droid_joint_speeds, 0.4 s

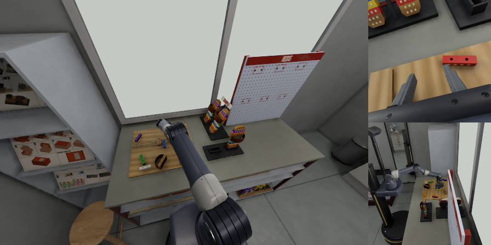R joints -15 89 28 -44 80 118, 694 6 68, 2 -71 -71, -100 -3 0, 55. Torso joints 592. Base. Head -12 43. Camera 23 136 843, 72 -15 -68, -20 -98 0

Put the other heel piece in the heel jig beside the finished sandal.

[0.00, 0.00, 0.00, 0.00, 0.00, 0.00, 0.50, 0.000, -0.002, 0.281, 0.005, 0.00, 0.00]
